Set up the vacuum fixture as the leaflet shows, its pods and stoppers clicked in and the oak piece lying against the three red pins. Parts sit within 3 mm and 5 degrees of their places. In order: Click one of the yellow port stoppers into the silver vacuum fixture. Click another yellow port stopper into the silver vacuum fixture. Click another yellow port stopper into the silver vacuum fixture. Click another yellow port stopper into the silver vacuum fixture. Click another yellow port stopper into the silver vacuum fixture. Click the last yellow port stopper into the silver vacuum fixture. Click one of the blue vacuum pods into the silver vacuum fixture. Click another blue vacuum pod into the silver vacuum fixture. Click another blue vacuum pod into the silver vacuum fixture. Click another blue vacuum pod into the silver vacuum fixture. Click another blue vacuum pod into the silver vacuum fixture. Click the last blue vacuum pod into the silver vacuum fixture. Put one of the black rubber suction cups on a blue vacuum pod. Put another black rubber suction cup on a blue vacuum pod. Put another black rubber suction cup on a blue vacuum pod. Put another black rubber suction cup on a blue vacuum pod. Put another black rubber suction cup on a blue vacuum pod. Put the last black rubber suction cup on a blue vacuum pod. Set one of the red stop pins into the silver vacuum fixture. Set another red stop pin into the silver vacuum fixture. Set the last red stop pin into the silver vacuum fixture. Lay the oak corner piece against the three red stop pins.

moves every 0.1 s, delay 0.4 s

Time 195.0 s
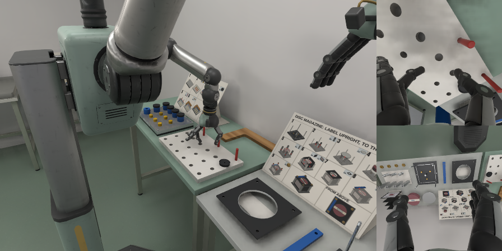C526 R578526355500600500450500587126t500425645i523574647m500574647r477574647e504458341 L525636495500600500597500474060t500540645i523400631m500462646r477402633e476535538

L511505482e512497474
L505507491r500496496
L501505497
hold
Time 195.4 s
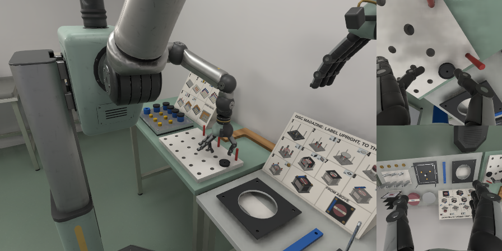C526 R578526355500600500450500587126t500425645i523574647m500574647r477574647e504458342 L538638476500600500597500474060t500540645i523400631m500462646r477402633e488537519

hold
hold
Lr500496496
hold
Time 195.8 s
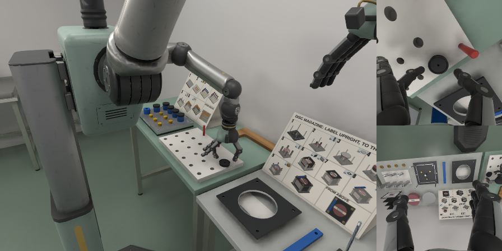C526 R578526355500600500450500587126t500425645i523574647m500574647r477574647e504458342 L543640469500600500597500474060t500540645i523400631m500462646r477401633e491537511

L498500501
L497500501
L497499501r500496496
hold
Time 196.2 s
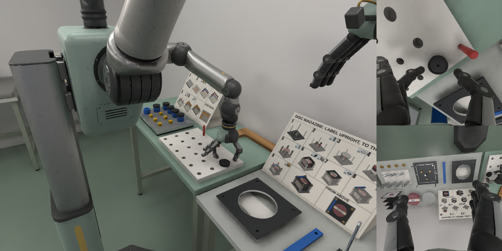C526 R578526355500600500450500587126t500425645i523574647m500574647r477574647e504458342 L543640469500600500597500474060t500540645i523400631m500462646r477402633e491537511

hold
hold
L498506501r500496496
L497513502r500494494
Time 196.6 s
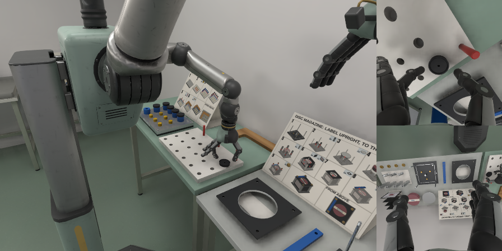C526 R578526355500600500450500587126t500425645i523574647m500574647r477574647e504458342 L542641469500600500597500474060t500540645i523400631m500462646r477402633e491537512

L497513501
L498508500t500498500i500498498m500502500r500495496
L498504500t500495500m500505500
hold
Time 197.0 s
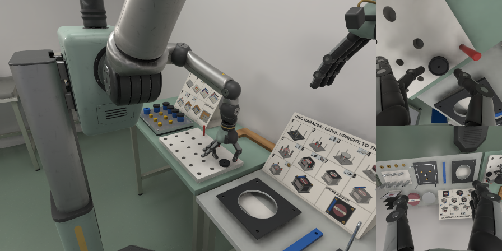C526 R578526355500600500450500587126t500425645i523574647m500574647r477574647e504458342 L542642469500600500597500474060t500540645i523400631m500462646r477402633e491537512

Lt500495500m500505500
Lt500495500m500505500
Lt500495500m500505500
Lt500495500m500505500
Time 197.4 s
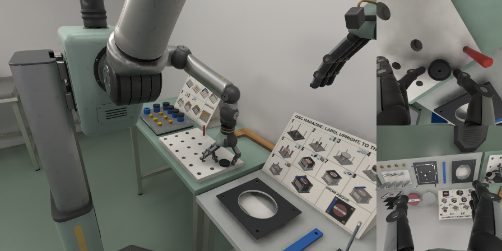C526 R578526355500600500450500587126t500425645i523574647m500574647r477574647e504458342 L542646469500600500597500474055t500537645i523400632m500465646r477398630e491540511

Lt500498500
Lt500493498i500499499m500513497r500502502
L499493500t500487497i500503502m500521494r500506505
L498486501t500485496i500506504m500523493r500507506
L495477504t500484496i500506504m500523493r500506505
L490472509i500503502r500506505
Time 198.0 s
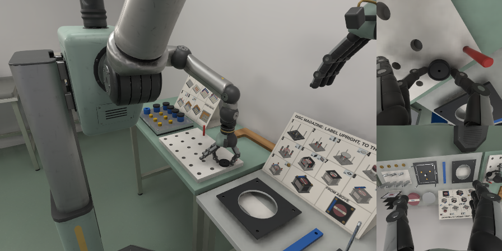C526 R578526355500600500450500587126t500425645i523574647m500574647r477574647e504458342 L542646469500600500597500474046t500533645i523400632m500469647r477397629e491540511

L481477522i500501500r500506505
L470488535i500499499r500506504
L465494543
L464497544
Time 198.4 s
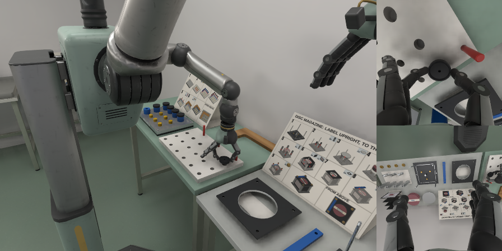C526 R578526355500600500450500587126t500425645i523574647m500574647r477574647e504458342 L541641470500600500597500474043t500532645i523410639m500471646r477403634e490537513

L465498542
L465498542
L465497542e466492534
L464497543
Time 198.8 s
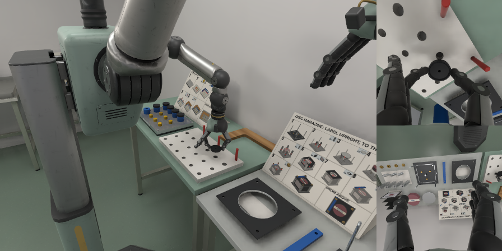C526 R578526355500600500450500587126t500425645i523574647m500574647r477574647e504458342 L531634483501600500597500474043t500532645i523415643m500471646r477413641e482532530

L464498543
L464498544
L465497543
L465498541
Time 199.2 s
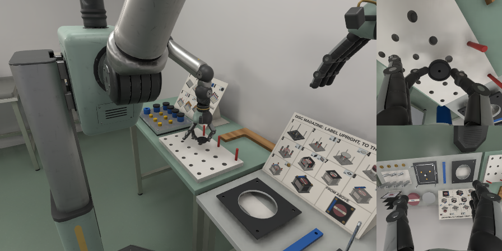C526 R578526355500600500450500587126t500425645i523574647m500574647r477574647e504458341 L516633501501600500597500474043t500532645i523416643m500471646r477415643e467529547

L466498541
Re502501502 L467498542e457494514
L466498542
L466498542
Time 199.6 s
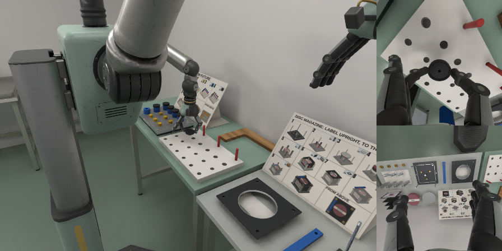C526 R578526355500600500450500587126t500425645i523574647m500574647r477574647e504458341 L501632520501600500597499474043t500532645i523416643m500471646r477415643e448527560

L464497543
L464497543
L465497542
L465498542
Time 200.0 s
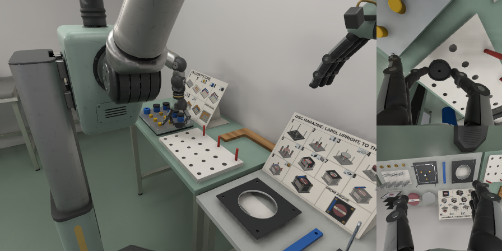C526 R578526355500600500450500587126t500425645i523574647m500574647r477574647e504458341 L488632536500600500597500474043t500532645i523416643m500471646r477415643e428525567

L465498540
L466498540
L466497540
L465497541
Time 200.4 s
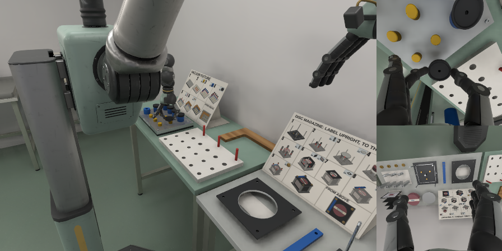C526 R578526355500600500450500587126t500425645i523574647m500574647r477574647e504458341 L471631558500600500597500474043t500532645i523416643m500471646r477415643e406526569

L465497542
L466498542
L467498539501500501500
L469497537
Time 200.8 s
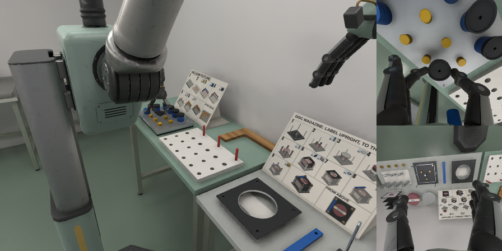C526 R578526355500600500450500587126t500425645i523574647m500574647r477574647e504458341 L457630575500600500597500474043t500532645i523416643m500471646r477415643e390527566

L474498532
L480500525
L486502516
L492504508
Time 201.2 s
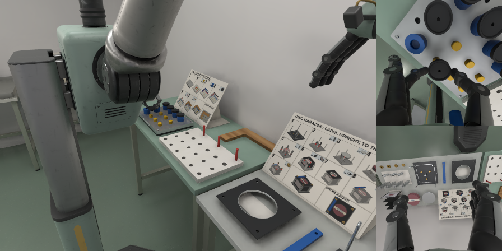C526 R578526356500600500450500587126t500425645i523574647m500574647r477574647e504458341 L442630594500600500597500474043t500532645i523416643m500471646r477415643e382529564

hold
hold
hold
hold
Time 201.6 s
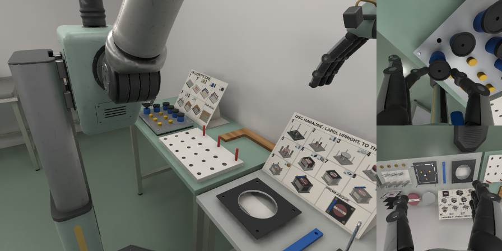C526 R578526356500600500450500587126t500425645i523574647m500574647r477574647e504458341 L433630606500600500597500474043t500532645i523416643m500471646r477415643e380529563

hold
L501499498
hold
hold
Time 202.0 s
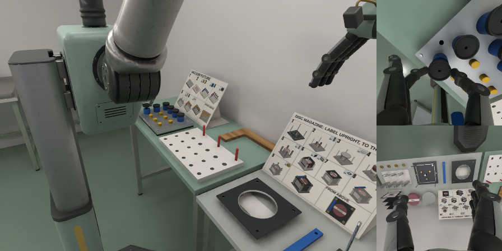C526 R578526356500600500450500587126t500425645i523574647m500574647r477574647e504458341 L432631606500600500597501474043t500532645i523416643m500471646r477415643e380529563

hold
L499500499
L499501499
L499502499
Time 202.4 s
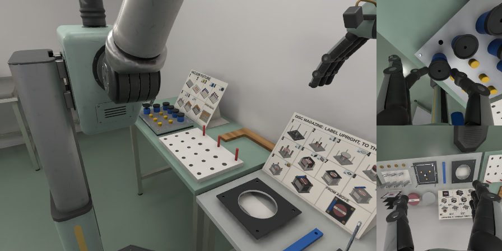C526 R578526356500600500450500587126t500425645i523574647m500574647r477574647e504458341 L432631606500600500597501474043t500532645i523416643m500471646r477415643e380529564

L500503499
L500503499
L499502500
L499502500
L499503499
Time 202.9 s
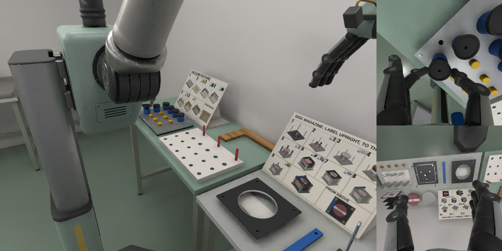C526 R578526356500600500450500587126t500425645i523574647m500574647r477574647e504458341 L432632606500600500597501474043t500532645i523416643m500471646r477415643e381529564

L499503499
L499503499
L499503499
L499503499
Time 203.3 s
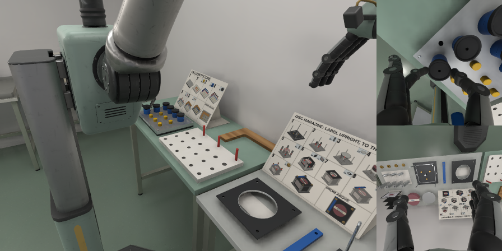C526 R578526356500600500450500587126t500425645i523574647m500574647r477574647e504458341 L432634606499600500597501474043t500532645i523416643m500471646r477415643e381530564

L499502499
L499502499
hold
hold
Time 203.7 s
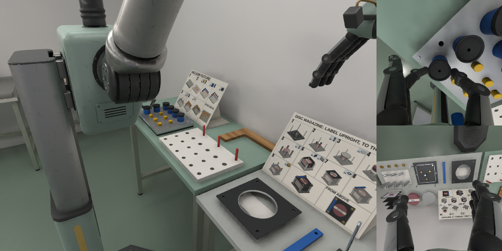C526 R578526356500600500450500587126t500425645i523574647m500574647r477574647e504458341 L432635606500600500597501474043t500532645i523416643m500471646r477415643e382530564

L499501499t500492499i500498499m500512498r500498499
L499500499t500501500i500499500m500501500r500499500
L499500499m500499500
hold
Lt500501500i500501500r500501500
Lt500501500i500499500m500499500r500500501
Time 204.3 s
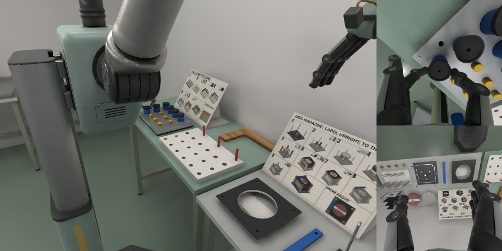C526 R578526355500600500450500587126t500425645i523574647m500574647r477574647e504458341 L432635606500600501597500474043t500532644i523416643m500471646r477415643e382530564

Lt500505500i500497498m500495500r500497498
L499498499t500508500i500489493m500492500r500489493
L500491499t500507500i500488492m500494500r500489492
L503484497t500503500i500487490r500490493
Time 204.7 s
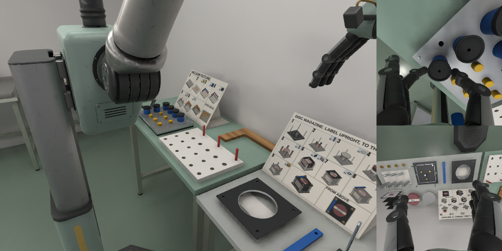C526 R578526356500600500450500587126t500425645i523574647m500574647r477574647e504458341 L432635606500600500597501474047t500534644i523416643m500469646r477416643e382530564

L511481490r500489491
L521481482i500496497
L533484473i500496496r500493494
L541489467t500498500i500496496m500502500r500494495
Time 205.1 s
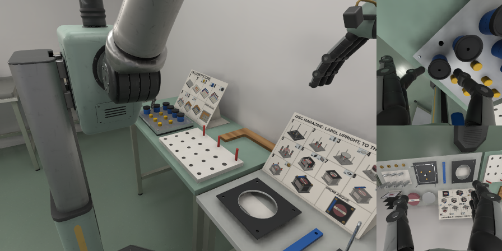C526 R578526356500600500450500587126t500425645i523574647m500574647r477574647e504458341 L432633606500600500597501474060t500540645i523405636m500462646r477408638e381530564

L543494466t500495500m500505500
L543496466t500492500m500509500
L544498465t500489500m500511500e533495507
L543500465t500489500m500511500e536494507
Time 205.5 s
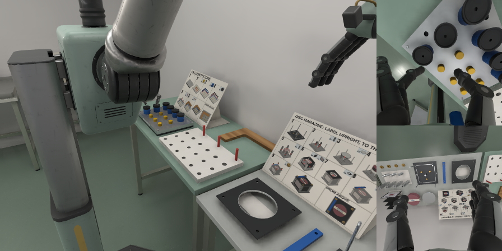C526 R578526356500600500450500587126t500425645i523574647m500574647r477574647e504458341 L444626597500600501597501474060t500540644i523400632m500462646r477402633e383529564

L544500466t500489500m500510500
L544500465499500499500t500498500i500500501m500504499
L543500465t500493498i500503503m500511497r500502502
L543501465t500499500i500499500m500502500r500500499
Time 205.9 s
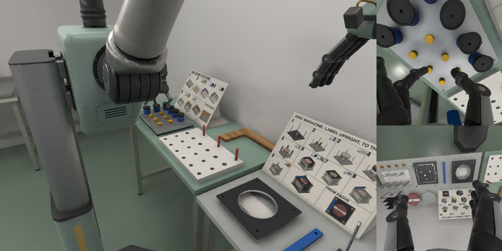C526 R578526356500600500450500587126t500425645i523574647m500574647r477574647e504458341 L463625583499600501597501474042t500532645i523398629m500471646r477398630e395527567

L543500466t500500501m500499501
L543500465t500495499i500501501m500505499r500501500
L543500465t500500501i500500499m500499501r500497497e548500490
L542501466i500499499m500500501r500496496e549499486
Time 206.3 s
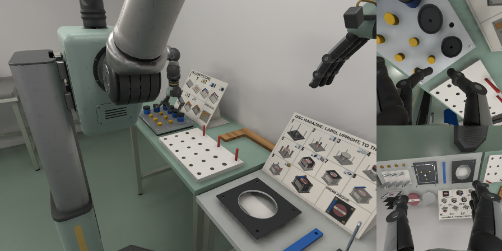C526 R578526355500600500450500587126t500425645i523574647m500574647r477574647e504458342 L480626569500600500597500474028t500525644i523398630m500479645r477398630e412526569

L544501465t500495499i500500499m500506498r500497497e550500483
L542501466t500498500i500496497m500498500r500498498e549495479
L536501470t500499500e542496480
L528499478i500496496r500497498e531499483
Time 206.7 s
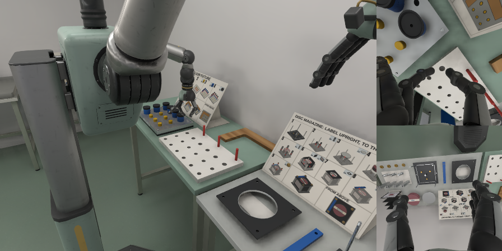C526 R578526355500600500450500587126t500425645i523574647m500574647r477574647e504458342 L502626553500600500597500474022t500523644i523400631m500482646r477402633e432527566

L516505485m500498501
L509507492r500496497
L503505498i500496496r500496496
Li500496496
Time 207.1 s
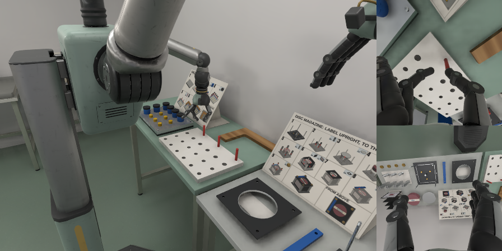C526 R579526355500600500450500587126t500425645i523574647m500574647r477574647e504458341 L519627539500600500597500474022t500521645i523399631m500481646r477404635e452525557

L498500500r500497497
hold
hold
hold
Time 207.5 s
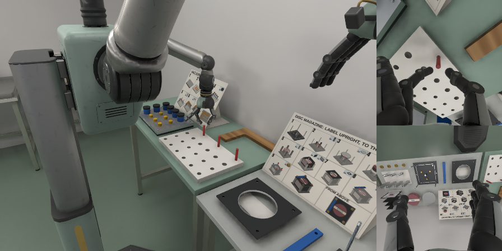C526 R578526355500600500450500587126t500425645i523574647m500574647r477574647e504458341 L523629536500600500597500474023t500521645i523400632m500480647r477401632e458527554

L498499501
L497499502
hold
Lr500496496
hold
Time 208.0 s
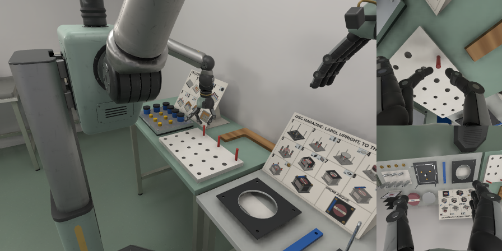C526 R578526355500600500450500587126t500425645i523574647m500574647r477574647e504458341 L523629536500600500597500474023t500521645i523401632m500480647r477401632e458527554

hold
L499506501
L498512501
L498513501
L499509500t500499500i500497497m500502500r500497497
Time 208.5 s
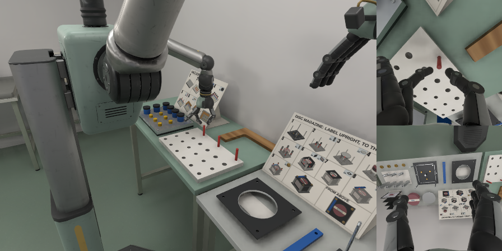C526 R578526355500600500450500587126t500425645i523574647m500574647r477574647e504458341 L523629536500600500597500474023t500521645i523401632m500480647r477401632e458527554

L499504500t500496500m500505500
L499502500m500505500
Lt500496500m500505500
Lt500496500m500505500
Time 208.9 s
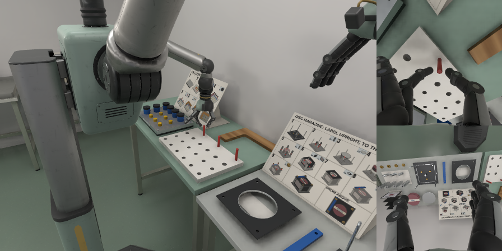C526 R578526355500600500450500587126t500425645i523574647m500574647r477574647e504458341 L523634537500600500597500474023t500521645i523401632m500480647r477401632e458529554

Lt500496500m500505500
Lt500496500m500505500
Lt500496500m500502500
L498498500t500496498i500497497m500508496r500497497
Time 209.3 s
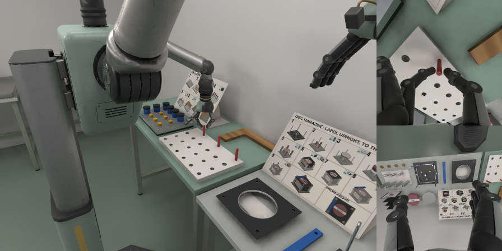C526 R578526355500600500450500587126t500425645i523574647m500574647r477574647e504458341 L523635537500600500597500474014t500518645i523401633m500485647r477401633e459530554

L498492500t500491496i500500499m500516492r500500499
L499485500t500487494i500503503m500523488r500503503
L498476502t500487494i500505504m500521489r500505504
L495469506500499500500t500487494i500505503m500521490r500505503
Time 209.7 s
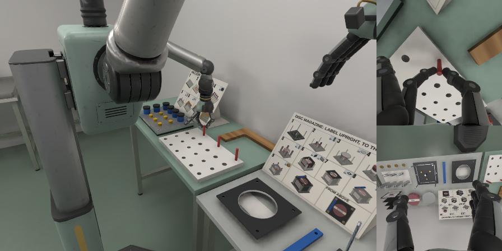C526 R578526355500600500450500587126t500425645i523574647m500574647r477574647e504458341 L523635537500600500597500474009t500515645i523401633m500488647r477401633e459530554

L488464517500496500500i500505503r500505503e486475507
L481465528500492501500i500504503r500504503e480472509
L476472539500487501500i500507504r500507504e475480511
L475481544499483501500e475485511
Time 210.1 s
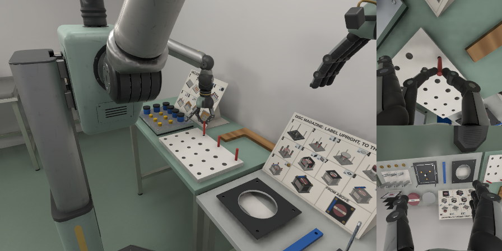C526 R578526355500600500450500587126t500425645i523574647m500574647r477574647e504458341 L522627537500600500597500474006t500514644i523406636m500490646r477406636e457527555

L475490542499481501500i500503502r500503502e478489508
L477494540500481501500i500503502r500503502e481494507
L477497538500481501500
L477497539501481501500i500501500r500501500
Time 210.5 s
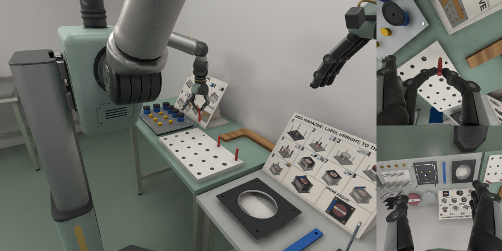C526 R578526355500600500450500587126t500425645i523574647m500574647r477574647e504458341 L515614550500600500599500489006t500514644i523413641m500490646r477413641e448517559

L474500542501482501500
L473501544500483501500i500500499r500500499
L474509541500486501500i500502501r500503501
L479518534500491501500i500504502r500504502
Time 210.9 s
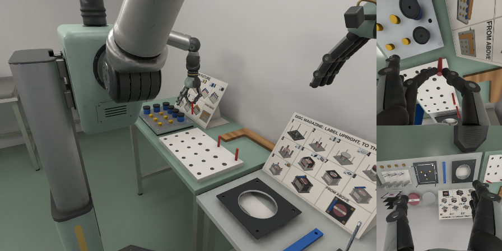C526 R578526355500600500450500587126t500425645i523574647m500574647r477574647e504458341 L506612566499600499599501514006t500514644i523417643m500490646r477417643e438514563

L487526522501496500500i500505502r500505502
L495528509501499500500
L498522502
L499514500
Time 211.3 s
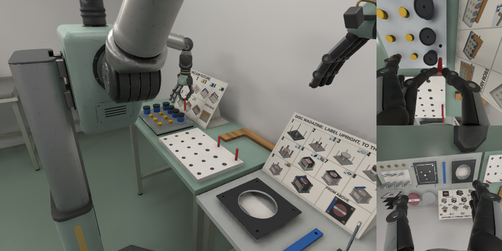C526 R578526355500600500450500587126t500425645i523574647m500574647r477574647e504458341 L495613584497600499592503538006t500514644i523418643m500490646r477418643e431517565

L499506499
hold
L499499499
hold
